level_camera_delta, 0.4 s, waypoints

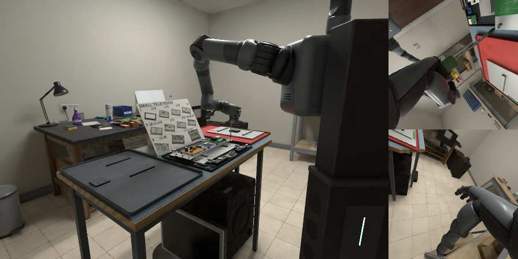R 982 187 1140, 0 100 0, -20 0 98, 96, tips 17 -26 116, 31 121 114, 6 122 115, -20 122 111. L 265 184 1270, 63 19 75, -72 -21 66, 0, tips 23 -35 94, 25 -44 67, 6 -39 65, -13 -37 59. Base. Camera 370, 0 22 98, 100 1 0

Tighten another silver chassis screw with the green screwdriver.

R500500500t500497498i500500501m500500500r500500500 L482500513500466500500t500499500i500499497m500499493r500499498 B500500500
